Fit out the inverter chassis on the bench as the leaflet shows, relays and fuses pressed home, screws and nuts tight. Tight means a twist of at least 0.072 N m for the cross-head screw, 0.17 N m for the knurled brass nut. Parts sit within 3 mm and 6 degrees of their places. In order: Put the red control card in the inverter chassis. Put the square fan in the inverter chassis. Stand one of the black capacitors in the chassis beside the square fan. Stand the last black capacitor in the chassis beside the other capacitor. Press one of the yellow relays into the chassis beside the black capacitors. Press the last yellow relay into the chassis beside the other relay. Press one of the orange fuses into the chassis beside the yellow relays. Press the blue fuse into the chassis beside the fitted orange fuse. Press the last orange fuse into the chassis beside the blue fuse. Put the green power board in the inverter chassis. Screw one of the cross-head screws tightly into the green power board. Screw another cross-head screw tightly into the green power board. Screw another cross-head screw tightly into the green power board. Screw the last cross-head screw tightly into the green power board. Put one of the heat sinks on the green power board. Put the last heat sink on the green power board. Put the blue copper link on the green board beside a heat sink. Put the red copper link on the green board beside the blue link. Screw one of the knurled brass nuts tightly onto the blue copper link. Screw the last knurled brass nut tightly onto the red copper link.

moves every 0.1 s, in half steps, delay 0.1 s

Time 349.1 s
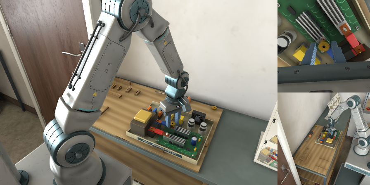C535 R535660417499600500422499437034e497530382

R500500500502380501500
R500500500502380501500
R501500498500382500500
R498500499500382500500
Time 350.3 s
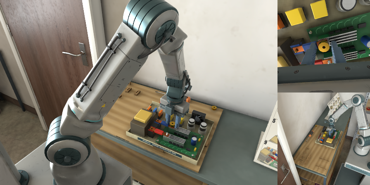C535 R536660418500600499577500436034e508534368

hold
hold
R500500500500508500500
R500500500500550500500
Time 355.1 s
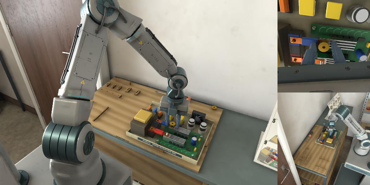C535 R536660418500600500598500480033e474539413

R500500500502382501500
R500500500502382501500
R498500499500380500500
R500498500501380498500
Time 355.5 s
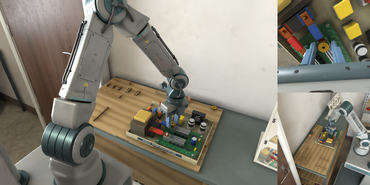C535 R535660418499600500577500563033e480534405

R500498500502382501500
R500498500502382501500
R501500498500380500500
R501500498500380500500
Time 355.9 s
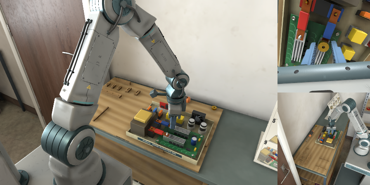C535 R535660418499600501499499600033e485531397

R500498500500382500500
R500500500502382501500
R498500499502380501500
R500500500500380500500
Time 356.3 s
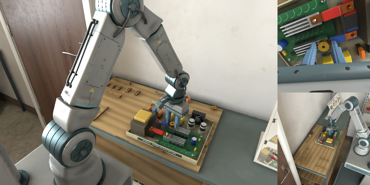C535 R535660417499600500421499562033e491530390

R500500500501382498500
R500500500500382500500e517500475
R501500498500382500500
R500500500502380501500
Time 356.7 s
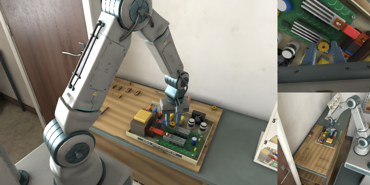C535 R535660417499600500403499477033e495530384

R500500500502380501500
R500500500500382500500
R499500502500382500500
R500500500502380501500
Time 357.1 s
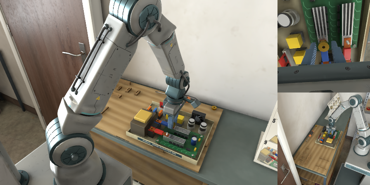C535 R536660417499600499457499410033e500531378

R501500498502380501500
R500500500503382499500
R497500501503382499500
R498500499500408500500
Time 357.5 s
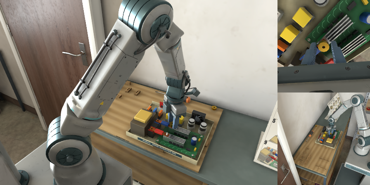C535 R536660418500600500543500410033e506533370

R501500498500456500500
R502500501500488500500
hold
R500500500
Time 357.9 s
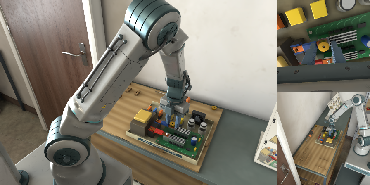C535 R536660418500600500577500436033e509534367

R500502500500502500467
hold
R500500500
hold
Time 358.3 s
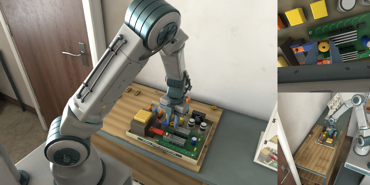C535 R536660418500600500576500435024e509534367

R500500500500526500500
R500500500500574500500
R500500500500608500500
R500500500500618500500
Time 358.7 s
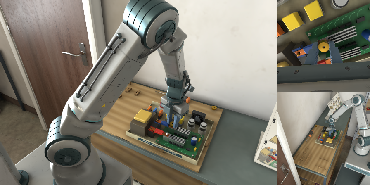C535 R536660418500600500558500419024e507533369

R500500500499620502500
R500500500499620502500
R500500500498620499500
R500500500498618499500
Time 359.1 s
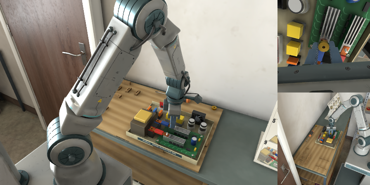C535 R536660417499600500473500404024e502531375

R500498500497618501500
R500498500499620502500
R498498499499620502500
R498498499499618502500
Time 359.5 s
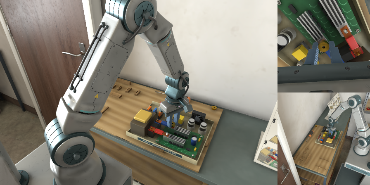C535 R535660417499600500408499461024e497530382

R498498499499618502500
R500498500499620502500
R499498502499620502500
R499498502499620502500
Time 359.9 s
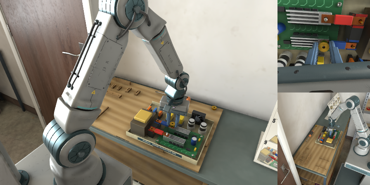C535 R535660417499600501418499557024e491530390

R499498502499618502500
R500500500500618500500
R500500500500620500500
R500500500498620499500
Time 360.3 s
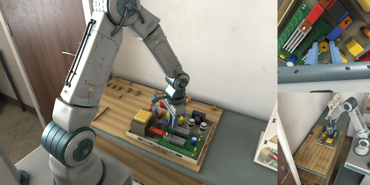C535 R535660418499600501481499598024e487531395

R500500500497618501500
R500500500499618502500
R500500500500620500500e470516542
R500500500498620499500
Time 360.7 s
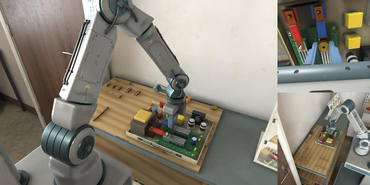C535 R535660418500600501565500576024e482533402

R500500500497620501500
R500500500499618502500
R500500500500618500500
R500500500497620501500
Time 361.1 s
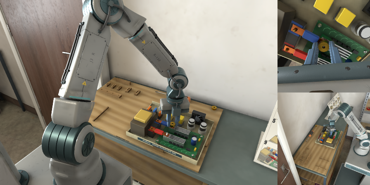C535 R536660418500600500600500497024e475537411

R500498500499620502500
R500498500500618500500
R500498500498592499500
R500498500498546499500
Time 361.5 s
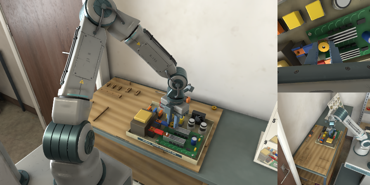C535 R536660418499600500553500415024e469544421

hold
R500498500500500500500
hold
R500498500500500500514
R500498500500500500510
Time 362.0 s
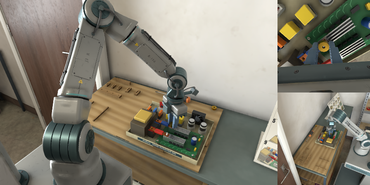C535 R536660417499600500543500410024e468545421

hold
hold
R500500500500474500500
R500502500500428500500
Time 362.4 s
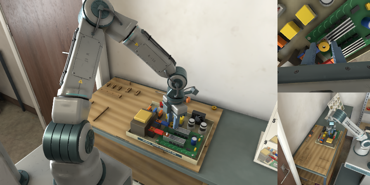C535 R536660418500600500543500410034e468544421

R500502500500394500500
R500500500500384500500
R500498500502384501500
R500498500502384501500
